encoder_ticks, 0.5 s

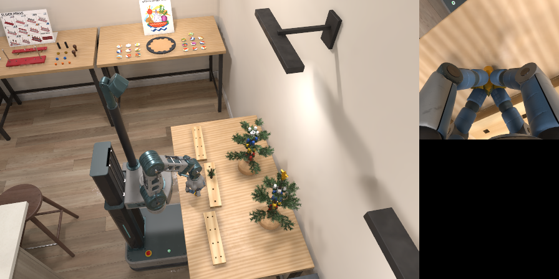R joints 80 -104 0 139 0 41 9, 318 -60 53, 0 1 -100, 97 26 0, 12, tips 0 -15 156, 15 0 157, 0 16 157, -17 0 157. Torso joints 594. Base. Camera 303 -984 1665, 7 63 -77, 99 -12 -1
2959,866,2050,3629,2042,2513,2153,12,0,-15,156,15,0,157,0,16,157,-17,0,157,594,0,0,2048

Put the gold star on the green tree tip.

2863,899,1994,3465,2048,2733,2098,0,0,-7,153,3,0,150,0,4,150,-6,0,151,594,0,0,2048
